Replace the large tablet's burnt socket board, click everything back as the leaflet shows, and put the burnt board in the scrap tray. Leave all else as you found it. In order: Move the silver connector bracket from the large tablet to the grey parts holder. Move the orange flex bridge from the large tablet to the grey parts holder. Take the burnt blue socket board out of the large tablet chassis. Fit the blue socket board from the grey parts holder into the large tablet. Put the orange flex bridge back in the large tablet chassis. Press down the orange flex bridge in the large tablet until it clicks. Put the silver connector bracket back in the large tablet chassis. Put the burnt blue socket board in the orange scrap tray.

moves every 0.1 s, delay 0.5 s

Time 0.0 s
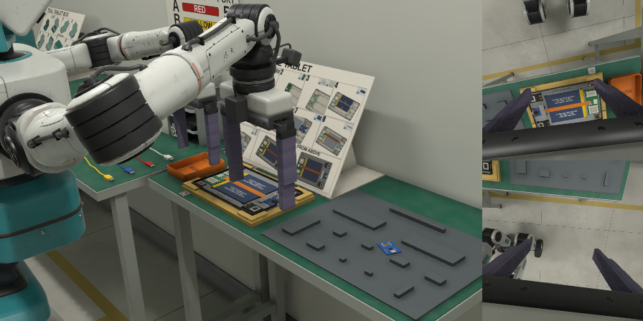C522 R503606473498600496555498417128e464549412 L469628575498600504444496583128e412574621

hold
B502500506
B505500521
B510500539
R501500502 L500501502 B513501551
B514501555
B513501549
B509500535
L500499499 B504500516
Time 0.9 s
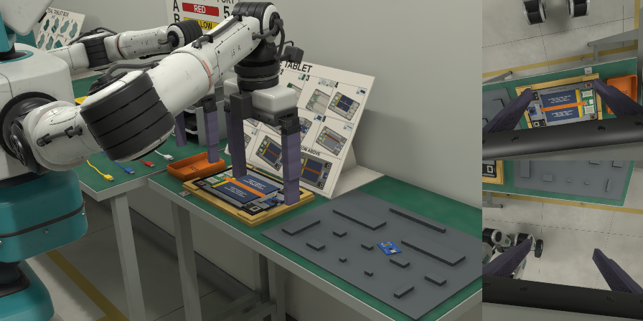C522 R506606479498600496559498419128e467549415 L467628579498600504441496580128e410574622

R499500498 L500499498
hold
hold
hold
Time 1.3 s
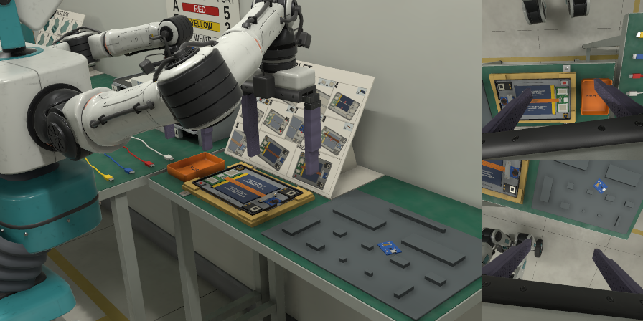C522 R515606504499600495571497429128e486549434 L460628597497600503429496570128e397574630

hold
hold
R501501498500499500500
R501503496500497500500e499504497
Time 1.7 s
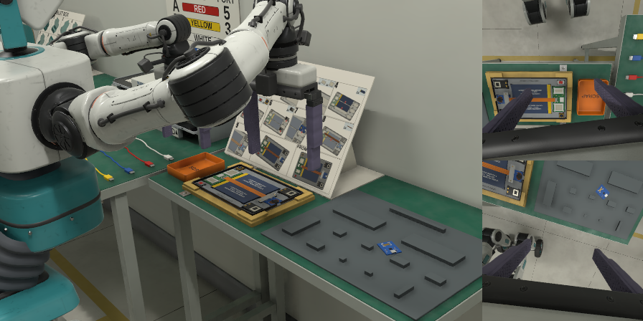C522 R515606505499600495572498430128e489549438 L460628597497600503428496569128e394574631

R501505495501495501500e498506495
R501506494502493501500e498510494
R502508493501491501500e498511493
R502510494501489501500e499514493
R501511495502487501500e500517494
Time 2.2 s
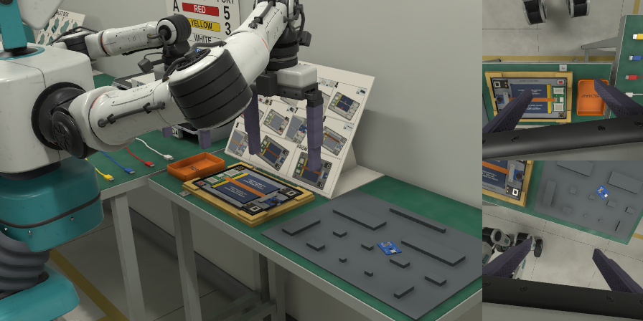C522 R515606505499600495573498431128e489550437 L460628598497600503428496569128e394574631

R500513496502485501500e500518494
R499514498502483501500e502518497
R498515501502481501500e504521499
R498515504502479500500e506521502
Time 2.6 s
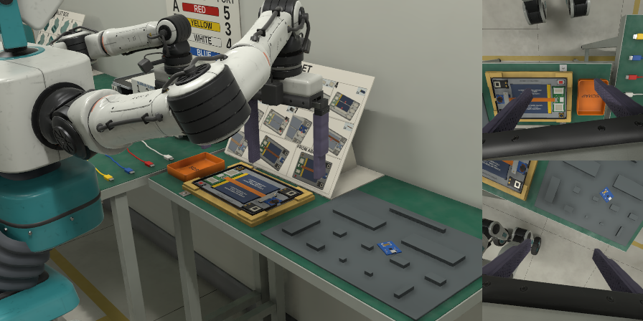C522 R516610503498600497580500440128e488554435 L460628598497600503428496569128e394574631

R498514507502477500500e508520504
R498513509501476499500e510519505
R498512511501476499500e510516508
R497511513501476499500
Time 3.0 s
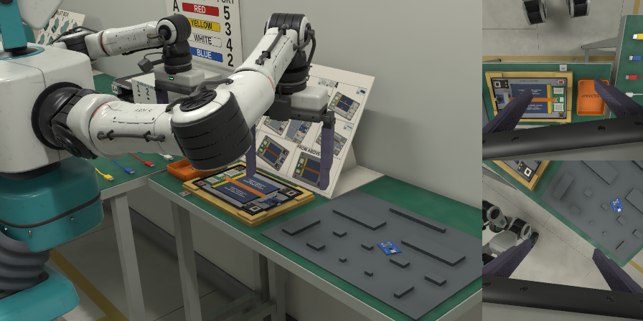C522 R517615502496600500592504462128e488561433 L460628598497600503428496569128e394574631

R498509513500477498500
R499506513500477497500e511510512
R499505512499479497500
R499504511499481497500
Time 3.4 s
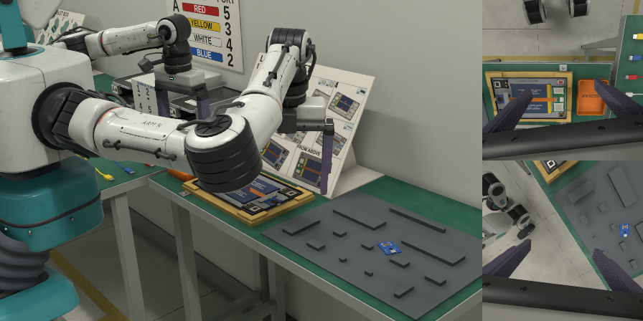C522 R516621506496600501600504497128e491570434 L460628598497600503428496569128e394574631

R500502509499483497500e509505511
R501501508499485497500e507495507
R501500506499488498500
R500500505499491499500
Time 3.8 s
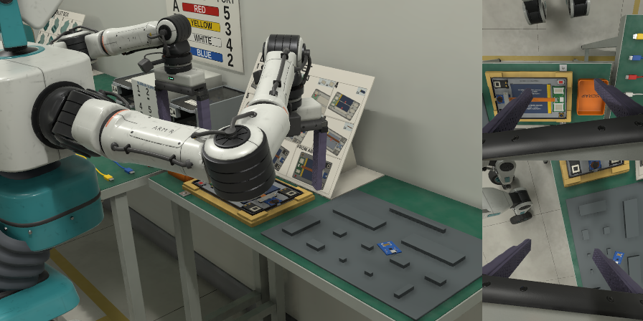C522 R515625513499600501595501532128e496576439 L460628598497600503428496569128e394574631

R500501503499495499500
hold
hold
R500500502500500500460 L501501500499499500492
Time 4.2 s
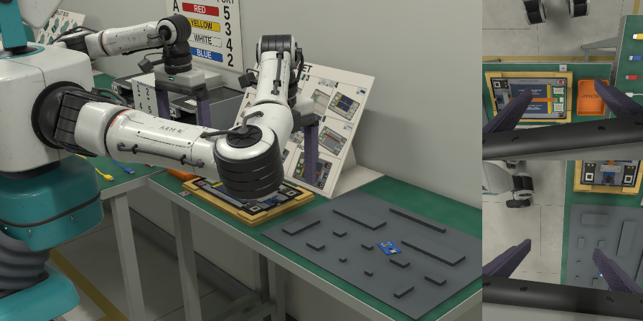C522 R515626517503600499584498555128e499578444 L460628598497600503428496569128e394574631

R500503511500500500460 L504503499495494500500
R499508523500500500460 L507506499491488501500
R498513536 L509508499488486501500
R498517544500500500460 L510508498488485501500
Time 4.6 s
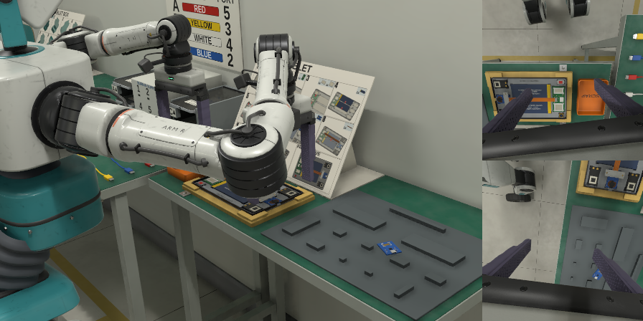C522 R515626519504600498580498560128e501578446 L460628598497600503428496569128e394574631

R496518549500500500469 L509508499488485501500
R494518550e513509545 L509507498488485501500
R495518550e510504543 L508507499489485501500
R496517549 L509507499489486500500
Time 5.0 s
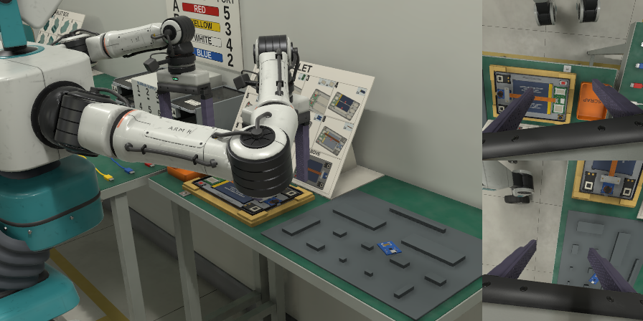C522 R514628526504600498580498560096e503581451 L462630597497600493420501560120e394576631

R497516548 L510507499488486500500
R497515547 L510507499488485501500
R497518539 L511507500489485501500
R497521528 L511507499488486501500
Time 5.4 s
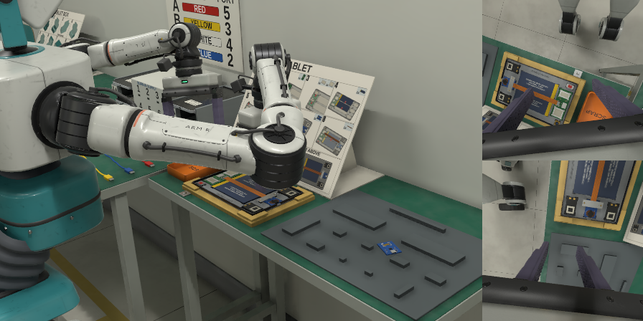C522 R511636547504600497580499560057e509588471 L466633596499597475409510539120e393582632

R498523515 L511506499488486501500
R500521507 L511506499489485501500
R500512502 L511507499489485500500
L511507500488485500500
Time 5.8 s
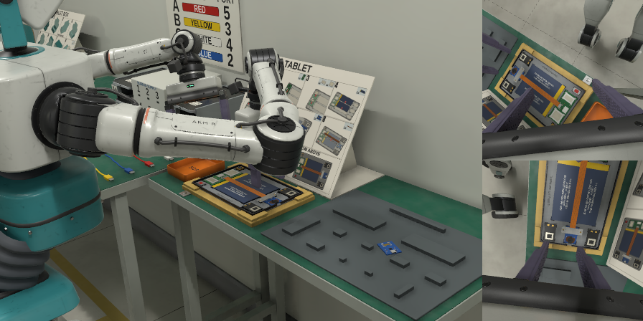C522 R509643568504600497580499560057e510591492 L470637596506591459402514516120e390588633

L511506501488485501500
L512506501489486501500
L511507501489486501500
L511506501488485501500
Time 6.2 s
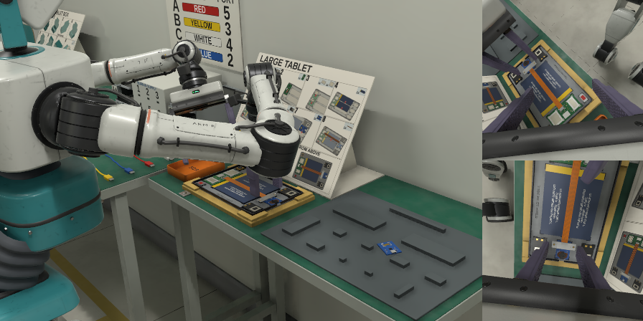C522 R508653574504600497580498560057e508595498 L475639595516582446401514491120e388594633

L510506501488485500500
R500501500 L509507501489486500500
L508510502491488500500
L507513502493491501500
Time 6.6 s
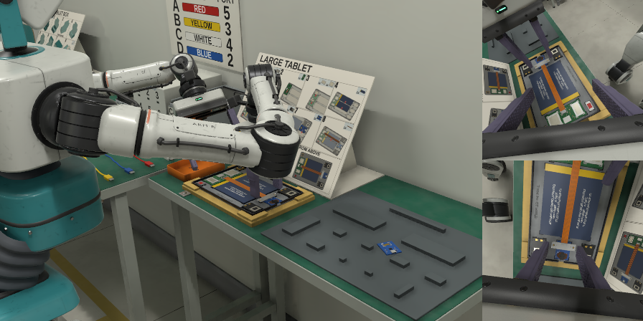C522 R508653573504600498580498560057e508596498 L480642596529572437406509468120e384600633

L504517501
L501518500499499500500
L500516500
L501511500
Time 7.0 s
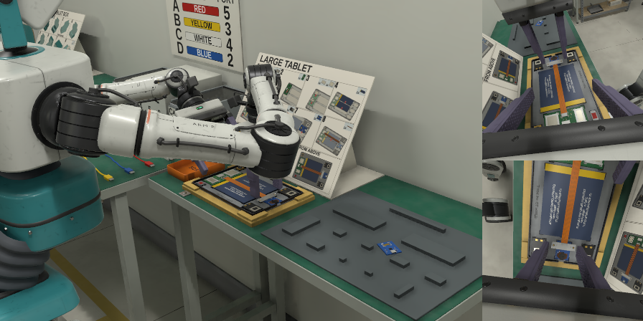C522 R508653573504600498580498560057e508596498 L485645596543561433415501447120e379607633

L501508499
L500506500
L500505501
L501505500
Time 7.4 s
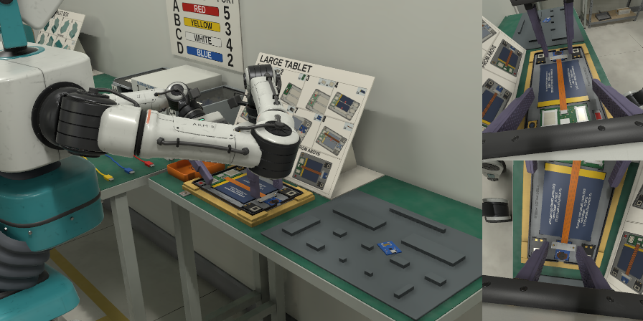C522 R508653573504600498580498560057e508596498 L486652597546558433419498442120e378612631

L500506500
L500508500
hold
hold
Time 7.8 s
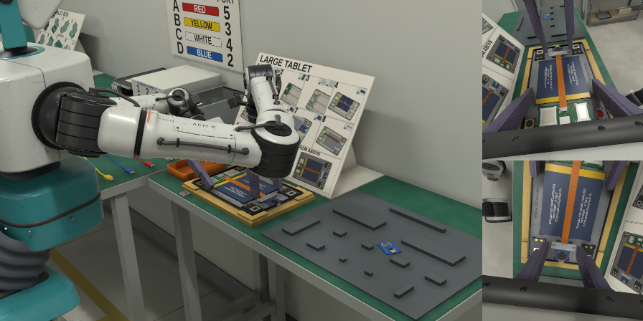C522 R508653574504600498580498560057e508596498 L486656597546558433419498442120e378613629

hold
R501504501
R502509502500499500500
R502510502
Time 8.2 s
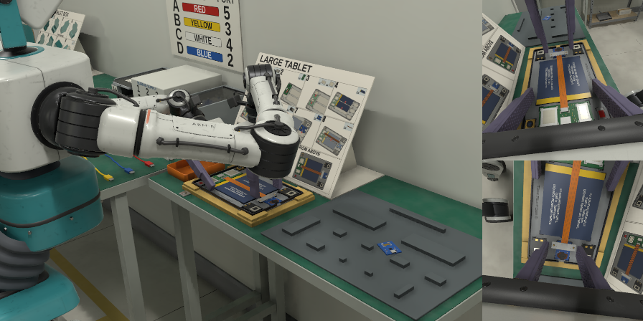C522 R508653573504600498580498560057e508596498 L487656597547557432419498442120e379614629

R501507501
R501506500
R501506500
hold
R501502500
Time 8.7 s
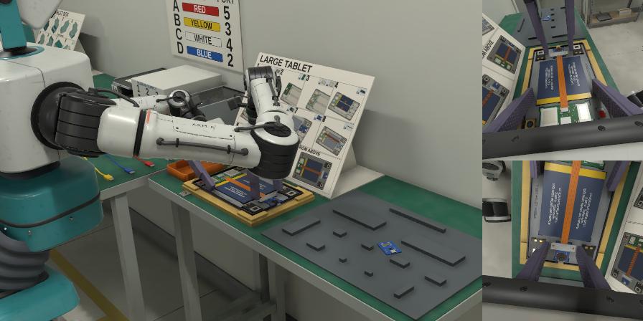C522 R508655574504600498579498561057e508597498 L487656597547556432419498442120e379614629

R501502500500500500493
hold
hold
hold
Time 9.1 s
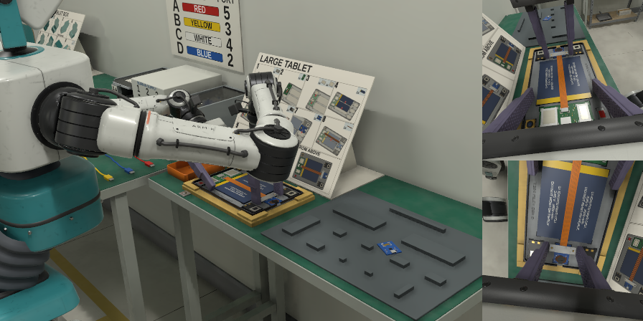C522 R509657574504600498579498561057e508598498 L487656597547556432419498442120e379614629

hold
hold
hold
hold
R501500500
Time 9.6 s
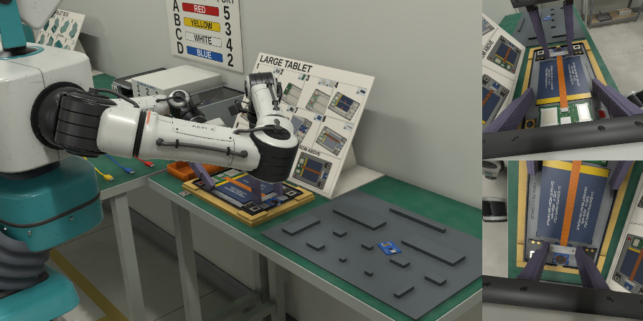C522 R509657574504600498579498561054e508598498 L487656597547556432419498442120e379614629

R501497500
R500495500
R500493501
R500493500
R500492500
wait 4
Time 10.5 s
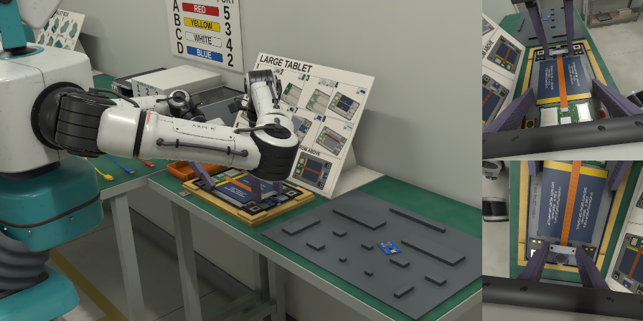C522 R509655574505600498579497561054e508597498 L487656597547556432419498442120e379614629

hold
R501501500
hold
hold
hold
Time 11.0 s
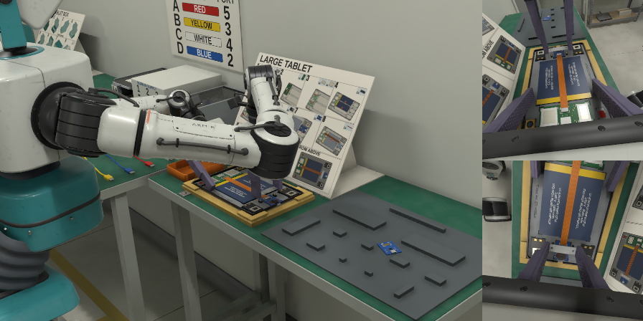C522 R509653574504600498579498561054e508596498 L487656597547556432419498442120e379614629

R504492494
R509485486
R517488472
R524496460
R526502454
R525504456
R520510464
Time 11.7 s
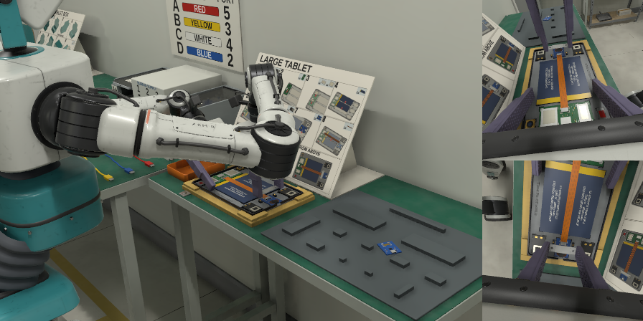C522 R510651572505600498579497561054e509596497 L487656597547556432419498442120e379614629

R515517473e496496477
R509520484
R504519493
R501514499
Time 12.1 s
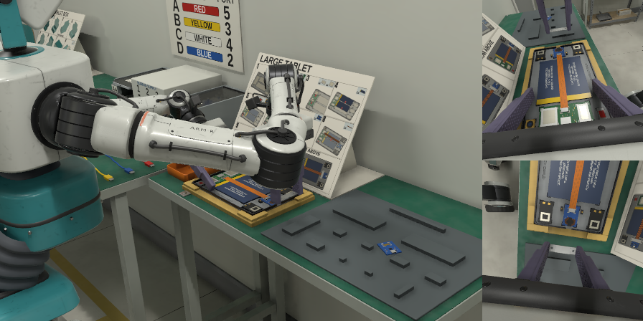C522 R520649555505600499579497561054e510593482 L487656597547556432419498442120e379614629

R501507501500501500515
R501503501500500500510
hold
R501503501500500500500
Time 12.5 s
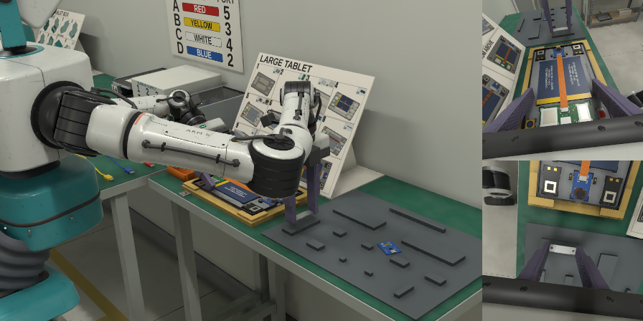C522 R526656545504600498579498561054e508592471 L487656597547556432419498442120e379614629

hold
hold
hold
hold
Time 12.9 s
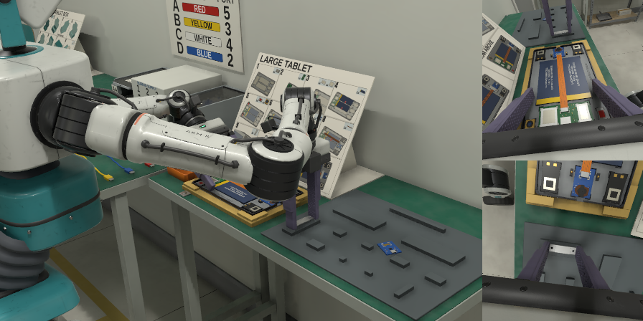C522 R526658545504600498579498561054e508593470 L487656597547556432419498442120e379614629

R499492502
R497482506500500500460
R490478519500500500460
R481483532500500500477
R476490541
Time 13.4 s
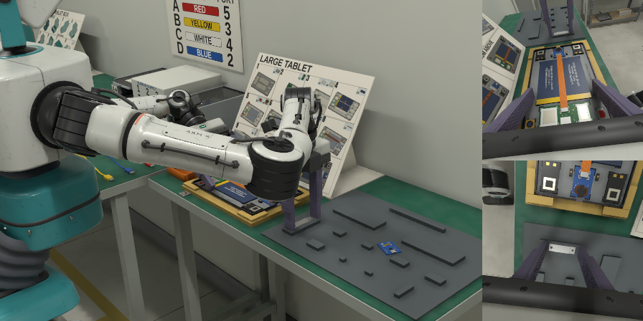C522 R526658545504600498579498561063e508593470 L487656597547556432419498442120e379614629

R474495544
R473499545
R473502544
R475502544e495502544
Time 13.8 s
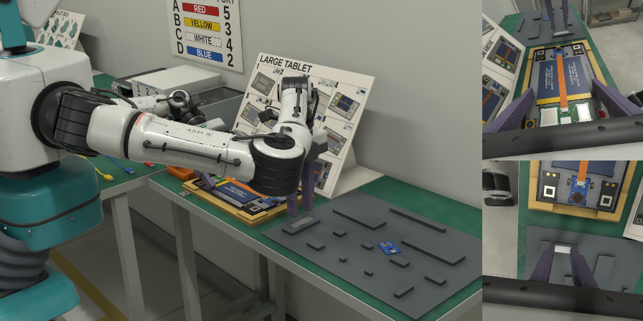C522 R524652548504600498580497561023e509592474 L487656597547556432419498442120e379614629

R476502543e493499543
R476502540
R478505534
R486510523
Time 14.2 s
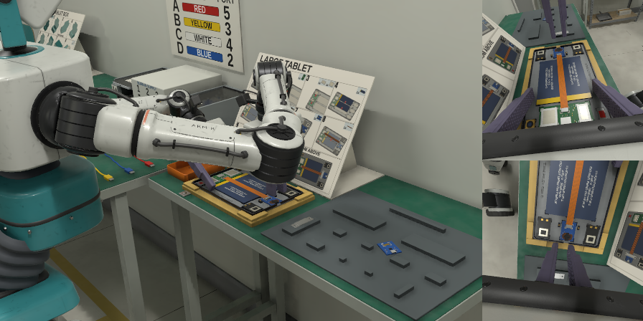C522 R512649567505600498579498561019e509594492 L487656597547556432419498442120e379614629

R494514511
R499511503
hold
hold
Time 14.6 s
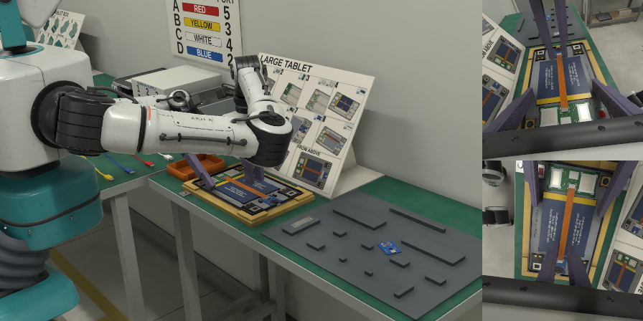C522 R500650585505600498579498561019e506595510 L487656597547556432419498442120e379614629

hold
R500502500
R499505499
R499507499
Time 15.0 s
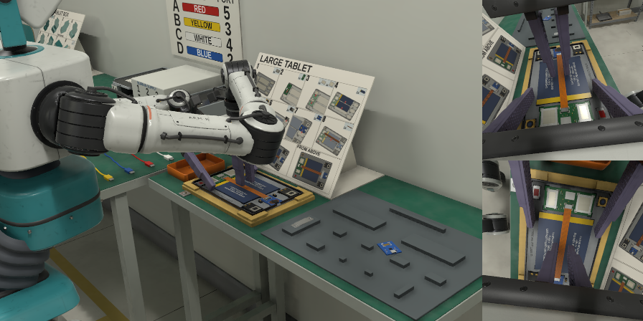C522 R496654591505600498579498561019e503597516 L487656597547556432419498442120e379614629

R500506500
R500505500
hold
R500502500
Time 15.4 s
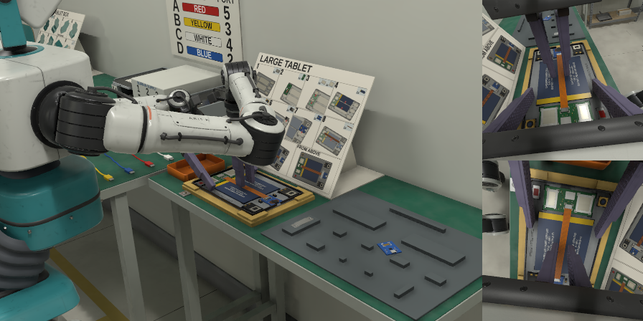C522 R496655591505600498579497561019e503597516 L487656597547556432419498442120e379614629

R501502500500500501491
hold
hold
hold
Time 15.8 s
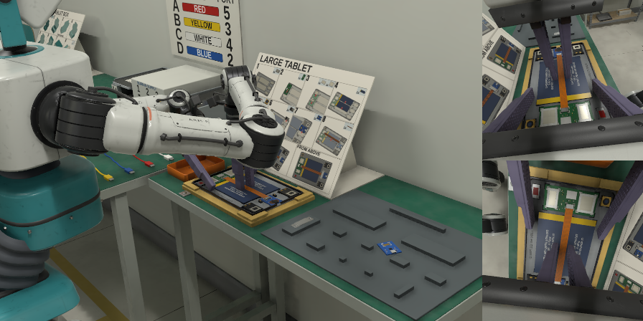C522 R496657590505600498579497561019e503598515 L487656597547556432419498442120e379614629

hold
hold
R501502500
R502502500
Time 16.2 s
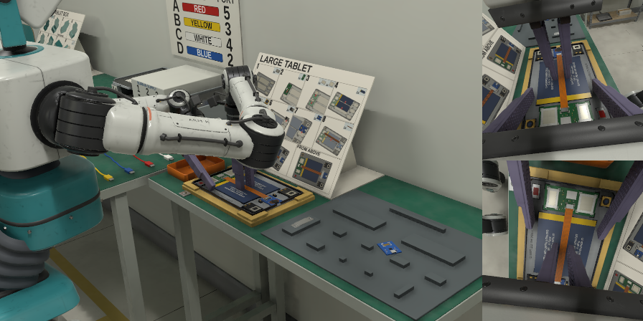C522 R496657591504600499579498561013e503598515 L487656597547556432419498442120e379614629

R502501501
R503501501
R504501502
R505501503
hold
R502499501
R501496500
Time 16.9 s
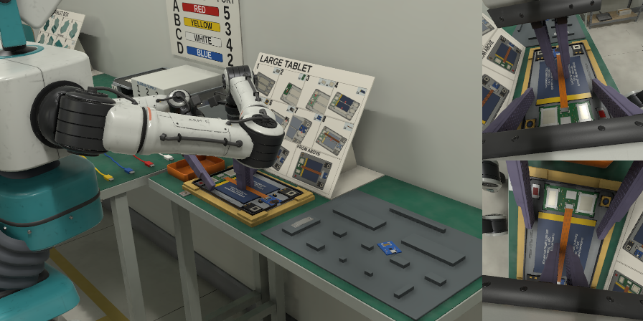C522 R496657591504600498579498561013e503598515 L487656597547556432419498442120e379614629

R500494500
R499493499
R498493498
R499495499
